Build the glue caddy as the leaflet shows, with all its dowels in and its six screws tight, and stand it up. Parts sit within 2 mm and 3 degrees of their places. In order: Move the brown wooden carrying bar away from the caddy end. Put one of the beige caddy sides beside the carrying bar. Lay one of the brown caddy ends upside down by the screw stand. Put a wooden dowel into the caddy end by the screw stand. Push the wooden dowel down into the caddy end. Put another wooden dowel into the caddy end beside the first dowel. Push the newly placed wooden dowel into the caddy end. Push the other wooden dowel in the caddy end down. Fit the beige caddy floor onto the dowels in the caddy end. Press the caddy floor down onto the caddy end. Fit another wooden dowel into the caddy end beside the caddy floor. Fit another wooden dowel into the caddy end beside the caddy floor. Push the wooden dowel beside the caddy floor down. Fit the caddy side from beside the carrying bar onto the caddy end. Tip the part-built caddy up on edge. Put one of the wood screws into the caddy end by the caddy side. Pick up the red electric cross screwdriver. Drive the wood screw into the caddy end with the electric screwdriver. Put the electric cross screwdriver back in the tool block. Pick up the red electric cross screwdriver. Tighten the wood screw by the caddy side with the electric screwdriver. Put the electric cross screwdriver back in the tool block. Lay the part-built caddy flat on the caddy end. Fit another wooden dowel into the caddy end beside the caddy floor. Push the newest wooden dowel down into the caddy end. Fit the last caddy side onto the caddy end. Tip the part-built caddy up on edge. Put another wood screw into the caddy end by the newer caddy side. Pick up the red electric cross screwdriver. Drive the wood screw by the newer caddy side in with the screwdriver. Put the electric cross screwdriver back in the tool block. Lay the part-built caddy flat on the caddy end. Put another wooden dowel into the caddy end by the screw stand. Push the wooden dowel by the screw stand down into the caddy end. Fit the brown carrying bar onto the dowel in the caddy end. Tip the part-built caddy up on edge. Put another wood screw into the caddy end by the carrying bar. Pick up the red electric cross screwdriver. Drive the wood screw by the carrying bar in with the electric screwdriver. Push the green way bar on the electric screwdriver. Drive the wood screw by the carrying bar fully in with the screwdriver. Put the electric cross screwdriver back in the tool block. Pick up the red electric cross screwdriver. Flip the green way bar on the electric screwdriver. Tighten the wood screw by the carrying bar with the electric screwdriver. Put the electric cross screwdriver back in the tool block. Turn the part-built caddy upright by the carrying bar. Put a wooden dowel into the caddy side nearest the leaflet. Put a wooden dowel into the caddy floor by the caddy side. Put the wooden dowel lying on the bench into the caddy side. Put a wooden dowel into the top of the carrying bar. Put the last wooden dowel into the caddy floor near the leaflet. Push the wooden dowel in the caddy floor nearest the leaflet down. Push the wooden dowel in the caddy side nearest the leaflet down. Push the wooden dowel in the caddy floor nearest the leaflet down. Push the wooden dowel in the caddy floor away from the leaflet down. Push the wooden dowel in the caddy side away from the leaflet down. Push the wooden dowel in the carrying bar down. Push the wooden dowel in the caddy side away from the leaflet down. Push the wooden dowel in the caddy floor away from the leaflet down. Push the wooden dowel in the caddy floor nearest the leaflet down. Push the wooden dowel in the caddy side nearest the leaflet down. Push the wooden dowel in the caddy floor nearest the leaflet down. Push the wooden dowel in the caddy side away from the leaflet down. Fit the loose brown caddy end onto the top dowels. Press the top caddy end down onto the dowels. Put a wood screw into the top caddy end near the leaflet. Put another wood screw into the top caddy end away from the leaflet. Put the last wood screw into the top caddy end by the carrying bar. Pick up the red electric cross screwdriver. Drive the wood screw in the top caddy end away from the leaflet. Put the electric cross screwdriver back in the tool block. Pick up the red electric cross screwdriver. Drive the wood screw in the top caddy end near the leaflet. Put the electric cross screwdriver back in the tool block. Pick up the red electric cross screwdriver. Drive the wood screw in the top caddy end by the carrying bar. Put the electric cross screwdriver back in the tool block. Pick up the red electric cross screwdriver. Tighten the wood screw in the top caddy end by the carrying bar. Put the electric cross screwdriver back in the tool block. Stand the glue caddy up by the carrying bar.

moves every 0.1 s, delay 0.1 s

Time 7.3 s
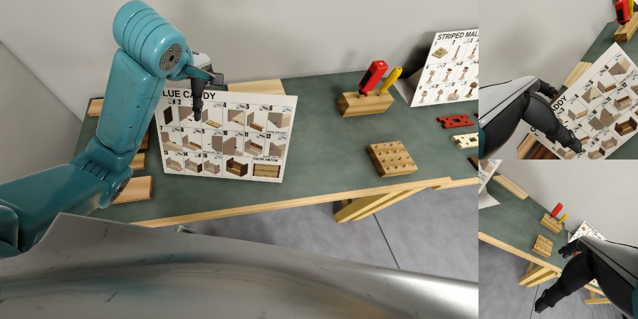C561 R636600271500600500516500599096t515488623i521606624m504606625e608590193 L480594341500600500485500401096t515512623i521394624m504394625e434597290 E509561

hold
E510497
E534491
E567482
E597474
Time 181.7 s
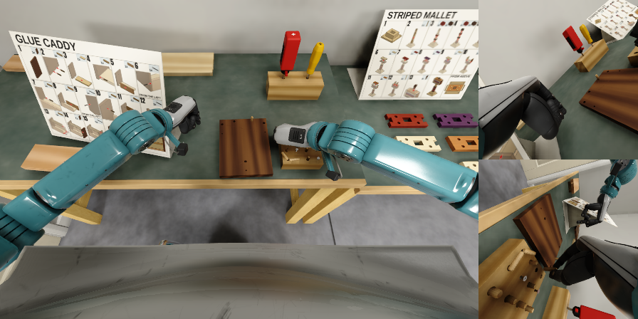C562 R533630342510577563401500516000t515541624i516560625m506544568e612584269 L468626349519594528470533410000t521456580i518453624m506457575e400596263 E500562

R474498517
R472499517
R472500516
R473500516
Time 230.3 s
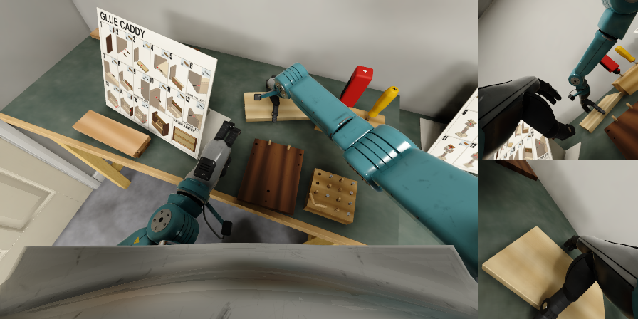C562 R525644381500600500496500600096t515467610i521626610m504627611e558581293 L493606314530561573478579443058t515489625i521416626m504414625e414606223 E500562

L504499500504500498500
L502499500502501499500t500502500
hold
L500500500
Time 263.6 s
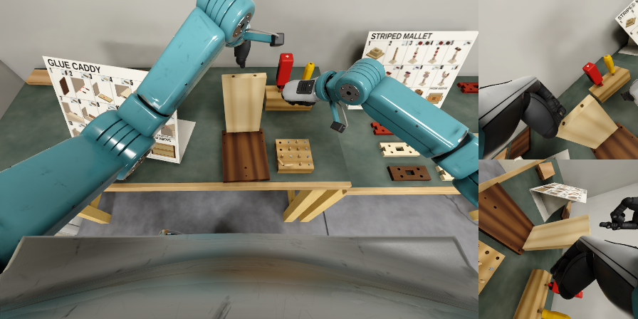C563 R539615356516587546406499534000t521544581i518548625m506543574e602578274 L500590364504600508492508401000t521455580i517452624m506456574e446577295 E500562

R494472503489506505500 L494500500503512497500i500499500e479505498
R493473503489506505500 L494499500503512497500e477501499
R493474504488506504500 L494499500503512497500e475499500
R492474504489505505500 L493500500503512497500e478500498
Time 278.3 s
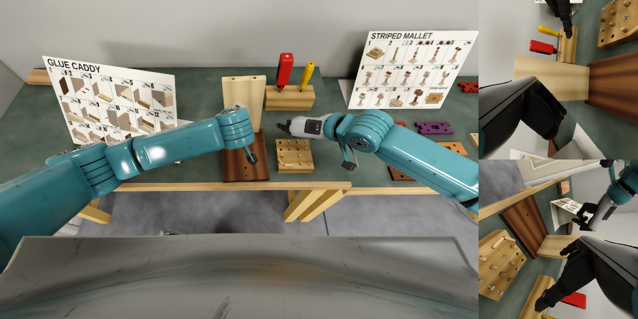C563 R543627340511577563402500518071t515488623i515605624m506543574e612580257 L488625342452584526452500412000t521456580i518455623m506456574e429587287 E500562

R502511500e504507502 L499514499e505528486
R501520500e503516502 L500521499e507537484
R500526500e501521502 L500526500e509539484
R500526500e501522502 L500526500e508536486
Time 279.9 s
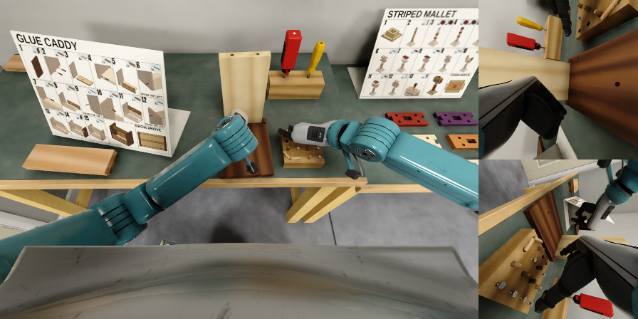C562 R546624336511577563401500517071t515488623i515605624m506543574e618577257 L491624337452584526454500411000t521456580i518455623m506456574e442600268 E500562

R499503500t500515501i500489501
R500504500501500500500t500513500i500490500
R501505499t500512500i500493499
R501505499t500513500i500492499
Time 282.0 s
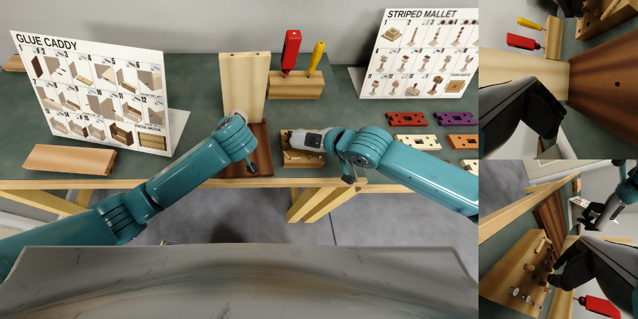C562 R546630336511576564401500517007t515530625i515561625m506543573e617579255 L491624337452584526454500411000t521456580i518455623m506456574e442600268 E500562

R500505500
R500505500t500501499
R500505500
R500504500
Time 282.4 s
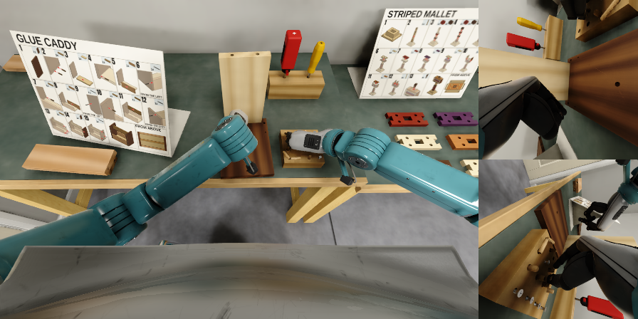C562 R546632336511576564401500517007t515531624i516563626m506543575e616579255 L491624337452584526454500411000t521456580i518455623m506456574e442600268 E500562

R500503499
R500502499
hold
hold
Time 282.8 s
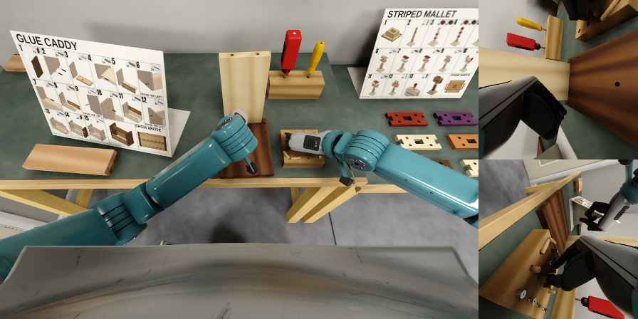C562 R546633336510576564401499517006t515531624i516562626m506543575e616580255 L491624337452584526454500411000t521456580i518455623m506456574e442600268 E500562

Ri499500500
hold
R500502500
hold
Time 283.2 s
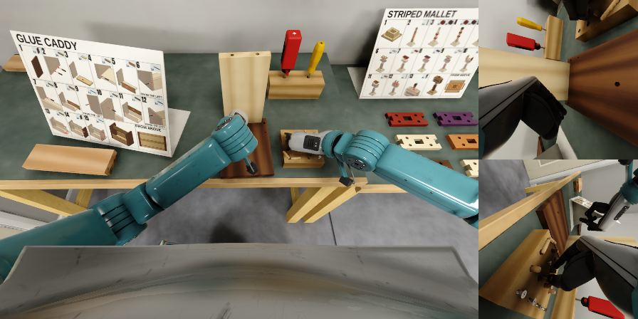C562 R546633336510576564401499517006t515531624i515562626m506543575e616580255 L491624337452584526454500411000t521456580i518455623m506456574e442600268 E500562

hold
Rt501499501
hold
hold
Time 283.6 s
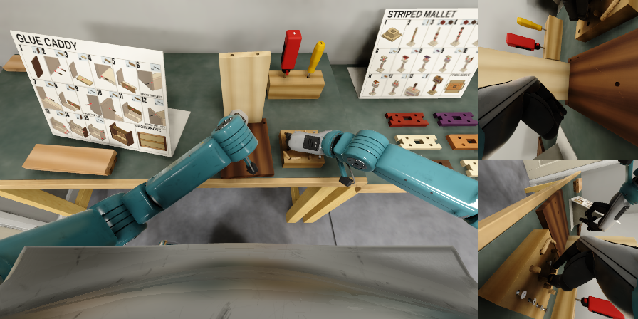C562 R546633336510576564401499517006t515531624i515562626m506543575e616580255 L490624337452584526454500411000t521456580i518455623m506456574e442600268 E500562

Ri500501499
hold
hold
Ri500501501
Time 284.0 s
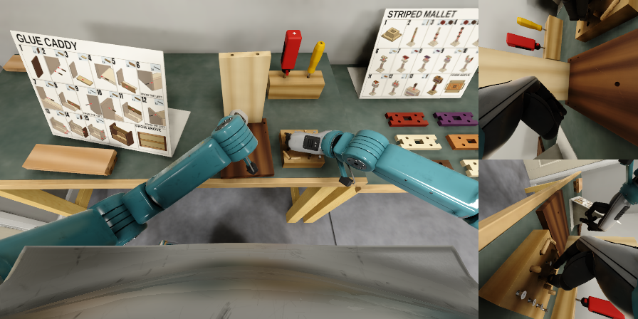C562 R546633336511576564401499517006t514531625i515562625m506543575e616580255 L491624337452584526454500411000t521456580i518455623m506456574e442600268 E500562

Ri500500501
hold
R501502500t502499500
hold
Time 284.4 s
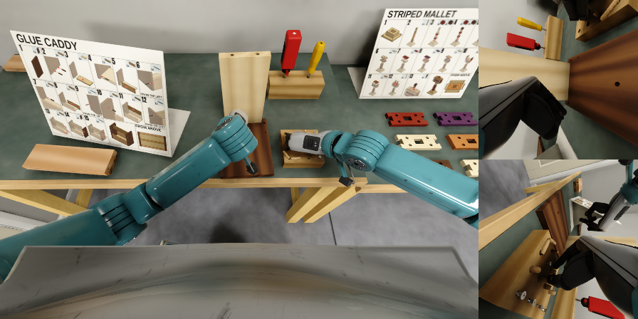C562 R546633336510576564401499517007t514531625i515562625m506543575e616580255 L491624337452584526454500411000t521456580i518455623m506456574e442600268 E500562

hold
hold
hold
Ri499501500
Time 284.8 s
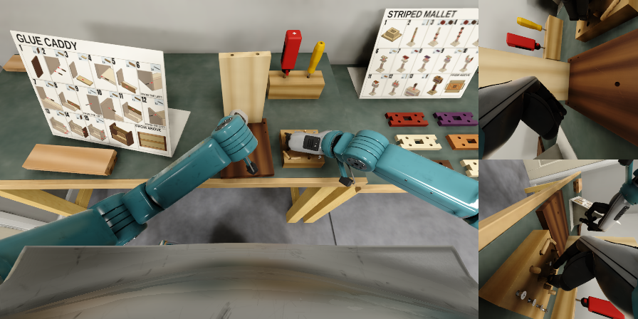C562 R546633336510576564401499517007t515531624i515562625m506543575e616580255 L491624337452584526454500411000t521456580i518455623m506456574e442600268 E500562

hold
Rt502499500
hold
Rt503499500
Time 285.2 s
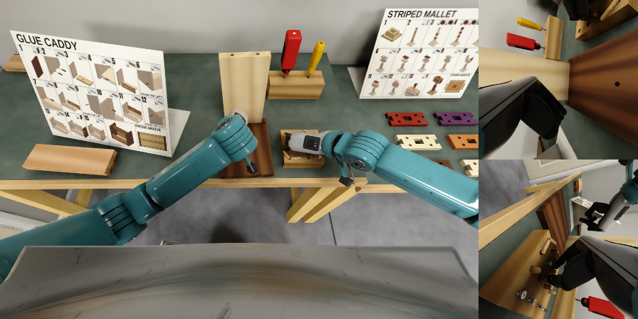C562 R546633336510576564401499517007t515531624i515563625m506543575e616580255 L491624337452584526454500411000t521456580i518455623m506456574e442600268 E500562

hold
hold
hold
hold
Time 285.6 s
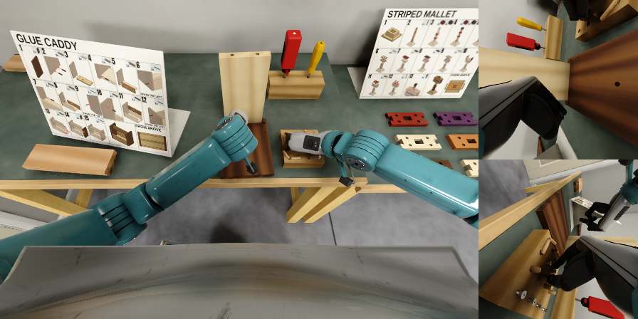C562 R546633336510576564401499517007t515531624i515563625m506543575e616580255 L491624337452584526454500411000t521456580i518455623m506456574e442600268 E500562

hold
hold
hold
hold
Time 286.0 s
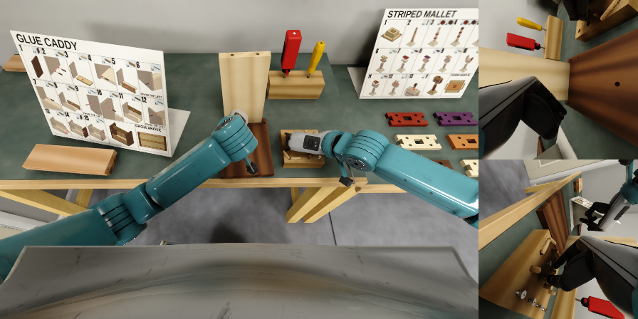C562 R546633336510576564401499517007t515531624i515563625m506543575e616580255 L491624337452584526454500411000t521456580i518455623m506456574e442600268 E500562

hold
Rt503500501
hold
hold
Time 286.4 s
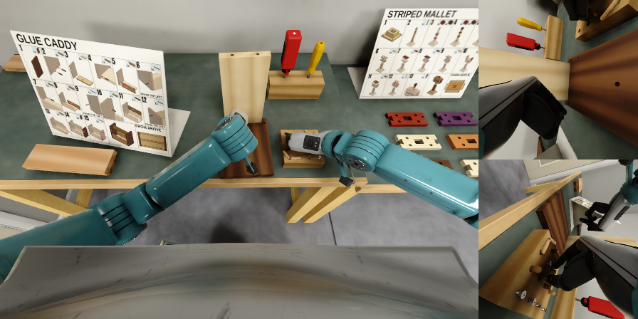C562 R546633336511576564401499517007t515531625i515563625m506543575e616580255 L491624337452584526454500411000t521456580i518455623m506456574e442600268 E500562

hold
Ri500499500
Rt501504500i500497500
Rt501506500i501495500
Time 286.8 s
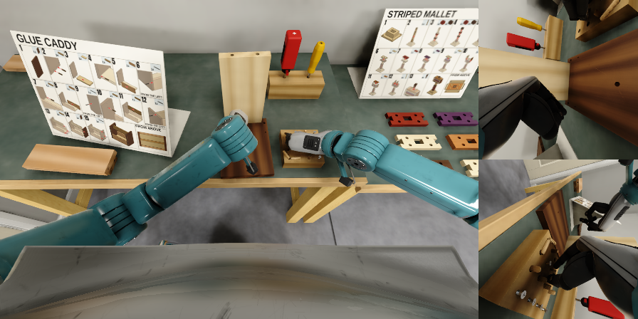C562 R546633336511576564401500517006t515531625i515562625m506543575e616580255 L491624337452584526454500411000t521456580i518455623m506456574e442600268 E500562

Rt501507500i501495500
Rt501507500i501494500
Rt501507500i501494500
Rt500506499i501493499
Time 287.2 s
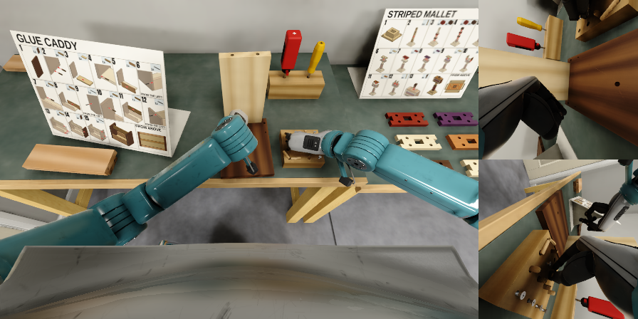C562 R546632336510576564401499517000t515538625i516558627m506543575e616580255 L491624337452584526454500411000t521456580i518455623m506456574e442600268 E500562

Ri501495498
Rt501508497i502491497m500500498
Rt501509497i502490497m500500497
Rm500500497
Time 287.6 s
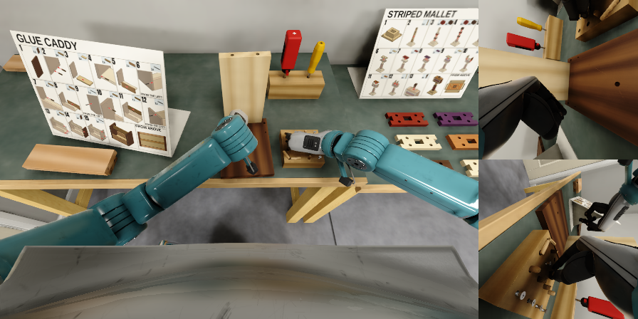C562 R546632336510576564401499517000t515540625i516558626m506544573e616580255 L491624337452584526454500411000t521456580i518455623m506456574e442600268 E500562

Rm500500497
Rm500500497
hold
Ri501491497m500500497
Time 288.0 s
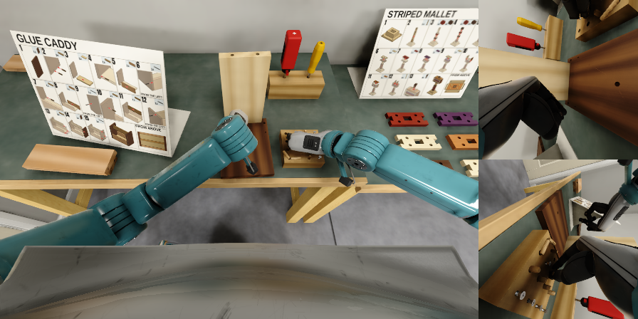C562 R546632336510576564401499517000t515540625i516558626m506544570e616580255 L491624337452584526454500411000t521456580i518455623m506456574e442600268 E500562

R501501500
R501499500m500500497
R501496500
R500494500t501506498i501493498m500501498
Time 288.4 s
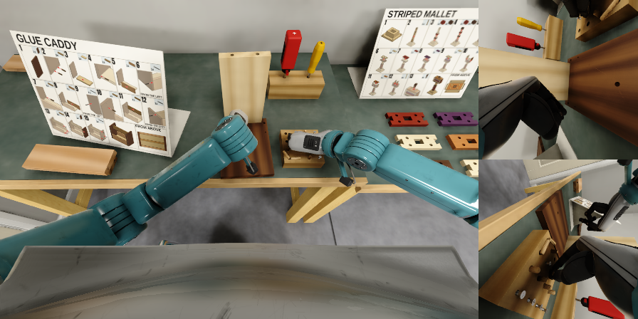C562 R546632335510576564401499517000t515539625i516557626m506544566e616579255 L491624337452584526454500411000t521456580i518455623m506456574e442600268 E500562

R500492500i501494498m500501500
R500491500t501506498m500500501
R500490500
R499491501m500499501
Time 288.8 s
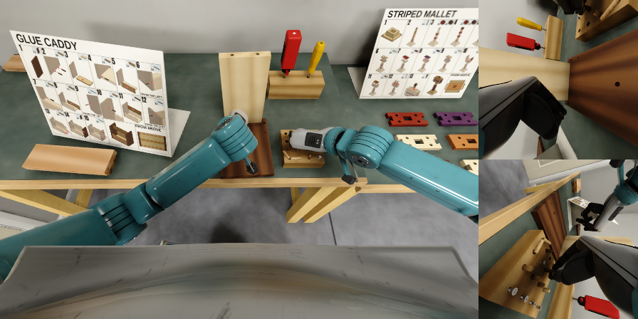C562 R546628335511576564401500517000t515539625i516557626m506544567e617578255 L491624337452584526454500411000t521456580i518455623m506456574e442600268 E500562

R500495501
R500498500
hold
hold
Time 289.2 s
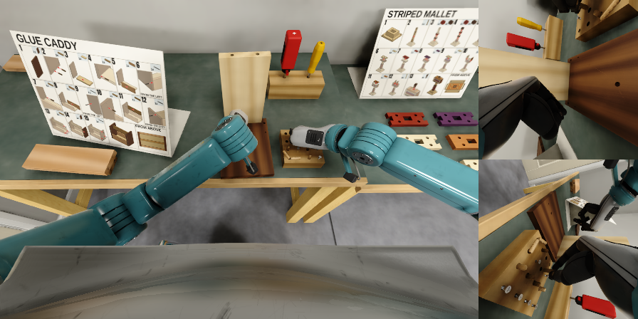C562 R546627336511576564401500517000t515539625i516557626m506544567e617578256 L491624337452584526454500411000t521456580i518455623m506456574e442600268 E500562

R499499502500497499500
R498498505500493499500
R497497507499489500500
R497496508499486500500
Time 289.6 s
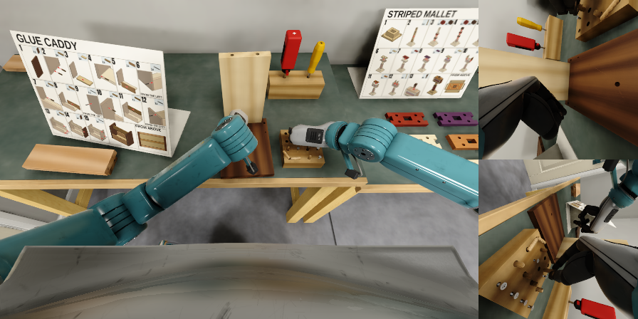C562 R545626337507576564400500510000t515539625i516557626m506544567e618576258 L491624337452584526454500411000t521456580i518455623m506456574e442600268 E500562

R496496510500485500500
R495497512500485501500
R492499513500485501500
R489500513500485500500
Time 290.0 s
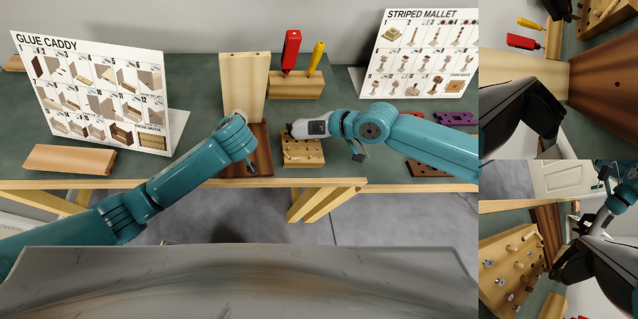C562 R542625342491576564401500485000t515539625i516557626m506544567e618568268 L491624337452584526454500411000t521456580i518455623m506456574e442600268 E500562

R487502513500485500500
R487503514499484500500
R487503514500484500500
R487503514500485500500
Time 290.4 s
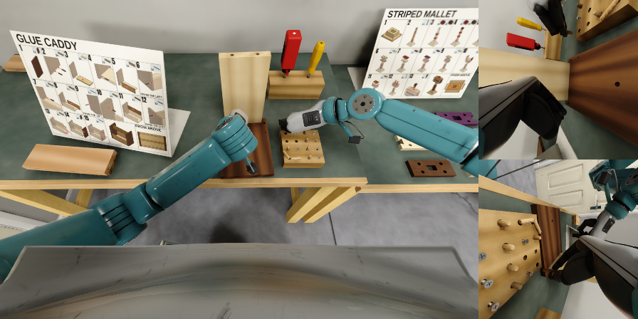C562 R537626347478577560406500466000t515539625i516557626m506544567e612569274 L491624337452584526454500411000t521456580i518455623m506456574e442600268 E500562

R488503515500485500500
R487503516500485500500
R486504514500485499500
R486504513500485499500
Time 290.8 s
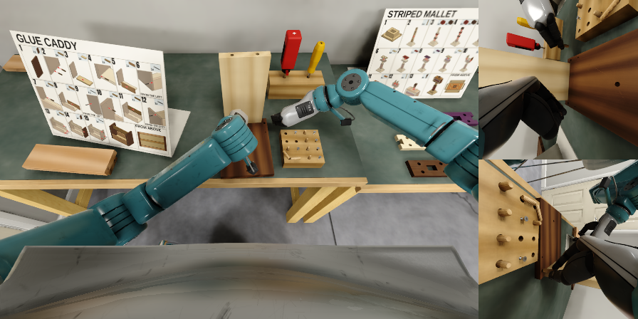C562 R530627354463577553418500443000t515539625i516557626m506544567e598572285 L491624337452584526454500411000t521456580i518455623m506456574e442600268 E500562

R488504509500488500500
R490504505500490500500
R493503503501493499500
R495502502500496499500
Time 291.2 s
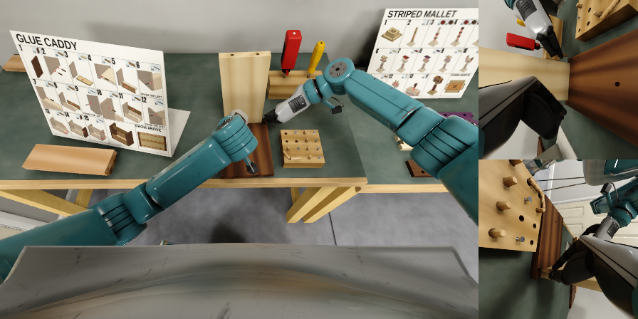C562 R526629357456577547427500431000t515539625i516557626m506544567e589572290 L491624337452584526454500411000t521456580i518455623m506456574e442600268 E500562

R498501501500498500500
hold
hold
R500501501
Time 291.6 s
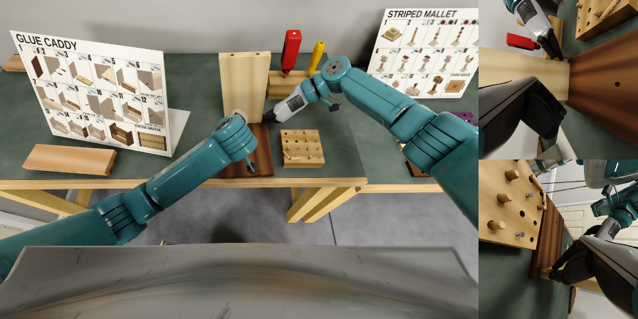C562 R525629357454577545429500429000t515539625i516557626m506544567e586572291 L491624337452584526454500411000t521456580i518455623m506456574e442600268 E500562

R500502501500500501500
R499502501500500502500
R499503500499500503500
R499503500499500503500
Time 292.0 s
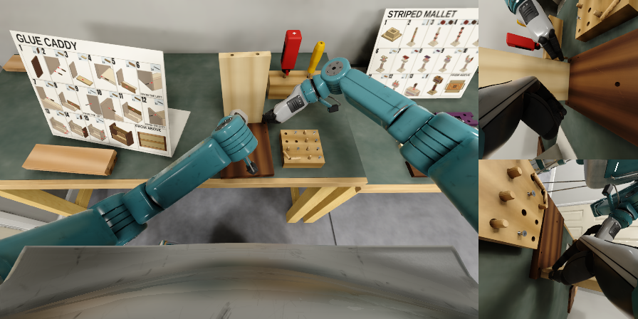C562 R524630357453576545429499429000t515539625i516557626m506544567e586572292 L491624337452584526454500411000t521456580i518455623m506456574e442600268 E500562

R500504500500500503500
R500504500500500503500
R500504500500500503500
R500502501500500503500
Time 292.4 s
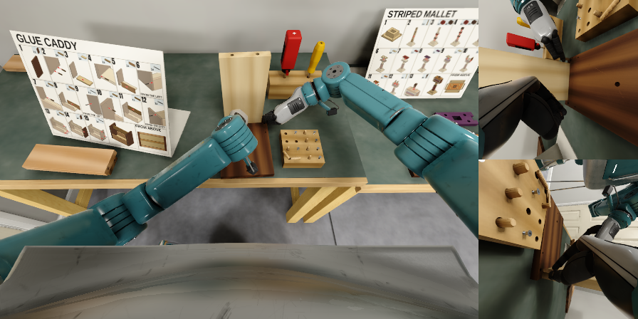C562 R524631357449573545430494429000t515539625i516557626m506544567e583574291 L491624337452584526454500411000t521456580i518455623m506456574e442600268 E500562

R500502501
R500501500500500501500
hold
R500500500
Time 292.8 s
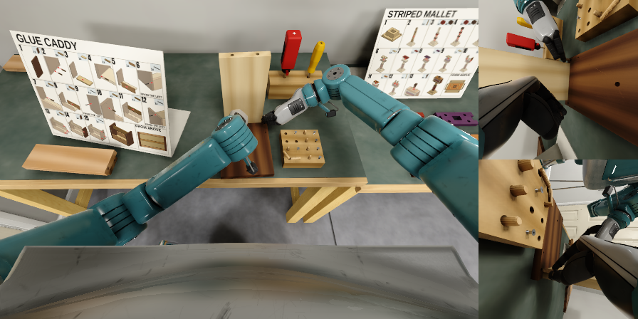C562 R524632357447572545430493429000t515539625i516557626m506544567e583574291 L491624337452584526454500411000t521456580i518455623m506456574e442600268 E500562

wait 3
R499501500
R499502500
R499502500
R499502500
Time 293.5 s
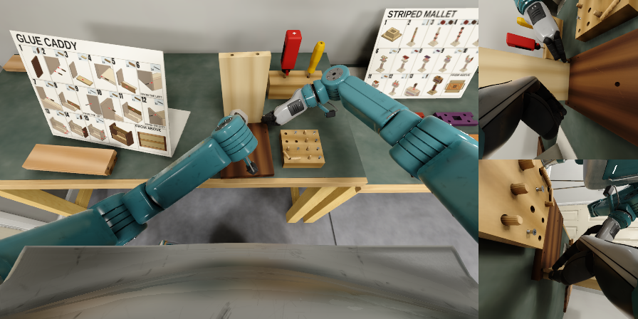C562 R524632357447572545430493429000t515539625i516557626m506544567e582574291 L490624337452584526454500411000t521456580i518455623m506456574e442600268 E500562

R500503500
R501503500
R501503500
R500503500
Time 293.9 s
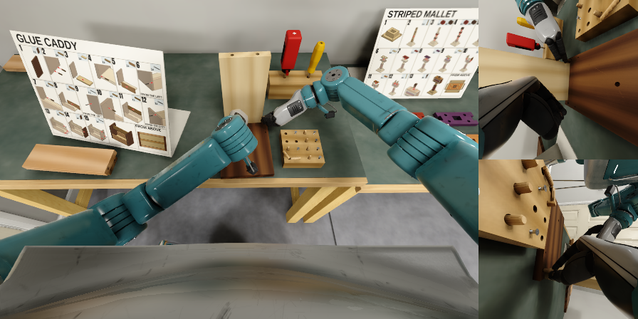C562 R524633358447572545430493429000t515539625i516557626m506544567e581575292 L491624337452584526454500411000t521456580i518455623m506456574e442600268 E500562

R499503500
R499504500
R500503500499500500500t502506498
hold
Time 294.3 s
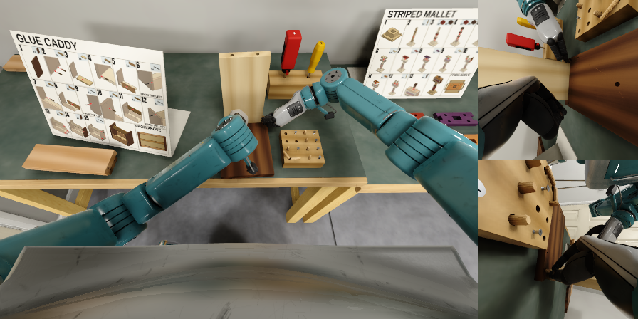C562 R524635357447573544430493429000t515542624i516553625m506544567e580575292 L491624337452584526454500411000t521456580i518455623m506456574e442600268 E500562

Rt500503499
Rm500500501
hold
Rt500499500i500501500m500500502
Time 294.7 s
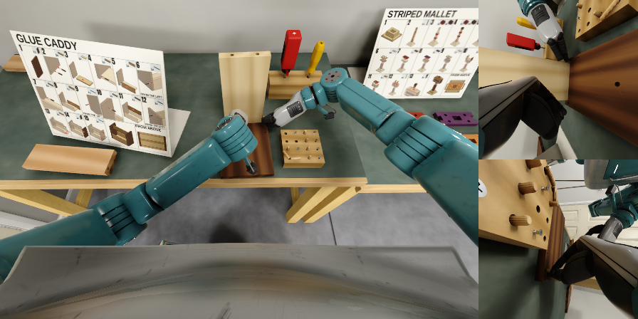C562 R524634357447573544430492429000t516542624i516553625m506544568e580575292 L491624337452584526454500411000t521456580i518455623m506456574e442600268 E500562

Rt499494500i499505500m500500502
Rt500490501i499508501m500500502
Rt500491501m500500502
Ri499505500m500500502
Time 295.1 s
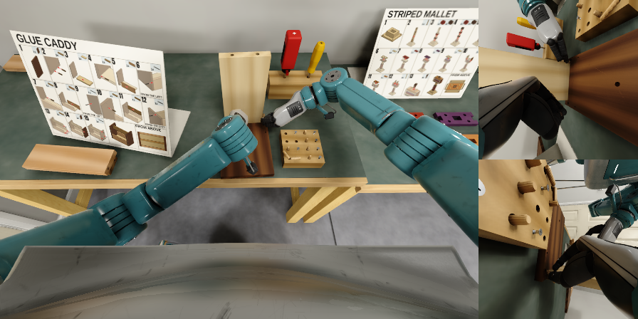C562 R524634357447573544430492429001t515535624i516559625m506544570e580575292 L491624337452584526454500411000t521456580i518455623m506456574e442600268 E500562

Rm500500502
Rm500500502
Rm500500502
hold
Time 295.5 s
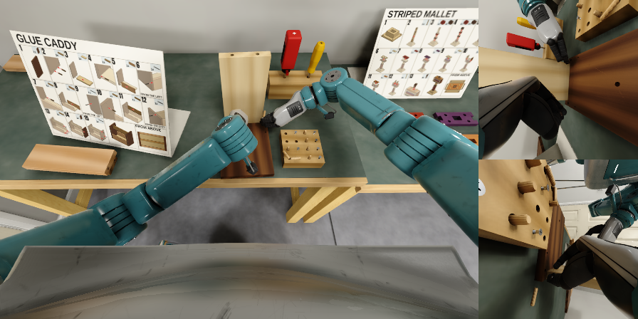C562 R524634358447573544430492429006t515532625i515562625m506544573e580575292 L491624337452584526454500411000t521456580i518455623m506456574e442600268 E500562

Rm500500501
hold
hold
R504493497
R508485493e526497493
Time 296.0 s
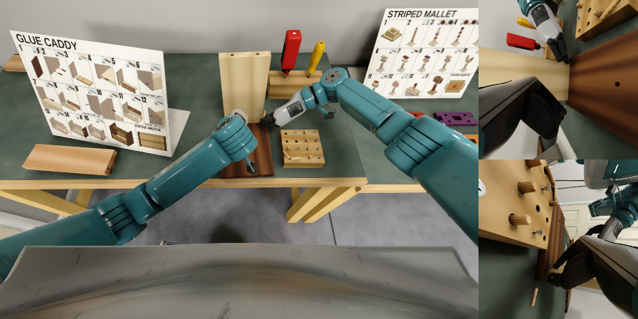C562 R524633357447573544430492429006t515532625i515562625m506544574e582575291 L490624337452584525454500411000t521456580i518455623m506456574e442600268 E500562

R512480489500502500500e535495488
R515480487500504500500
R516485489500509500500
R514492492499513499500
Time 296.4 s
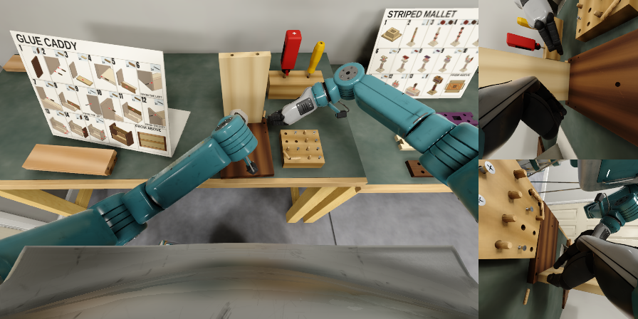C562 R529626353450573547426493433006t515532625i515562625m506544574e593573287 L490624337452584526454500411000t521456580i518455623m506456574e442600268 E500562

R513496493499515499500
R512498494500515499500
R512498494500515499500
R512498495499515499500
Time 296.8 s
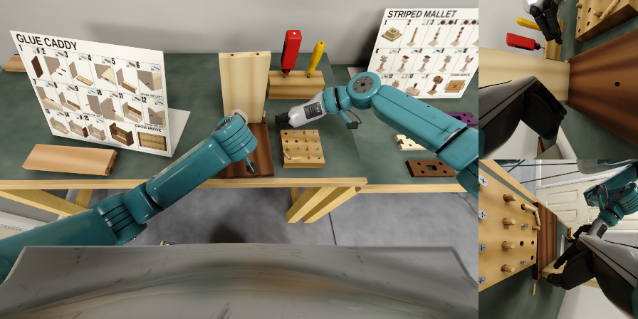C562 R536624350465574557412495454006t515532625i515562625m506544574e608572277 L491624337452584526454500411000t521456580i518455623m506456574e442600268 E500562

R513499494499516499500
R513498493500516498500e520487487
R513497493500515498500
R513497494499515499500
